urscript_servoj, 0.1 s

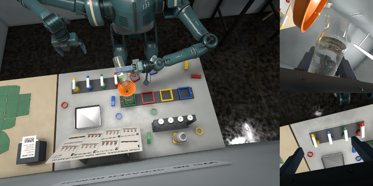R joints 13 112 11 127 -58 96 -142, 287 -346 287, 0 0 -100, 0 100 0, 110. L joints 77 31 -86 108 4 10 5, 427 -120 278, 8 -100 5, 35 8 94, 49. Torso joints 338. Base. Camera 826 -50 1021, -34 3 -94, 13 99 -1
servoj([0.2311, 1.9539, 0.1918, 2.2098, -1.0108, 1.6725, -2.4813]) # right
rq_move(0) # right
servoj([1.3385, 0.5476, -1.5069, 1.8798, 0.0670, 0.1678, 0.0892]) # left
rq_move(143) # left
set_torso([0.338])
set_base([0.000, 0.000, 0.0000])

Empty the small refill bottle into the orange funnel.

servoj([1.3473, 0.5477, -1.5123, 1.8783, 0.0814, 0.1674, 0.1074]) # left
rq_move(162) # left
set_base([0.000, 0.000, -0.0001])
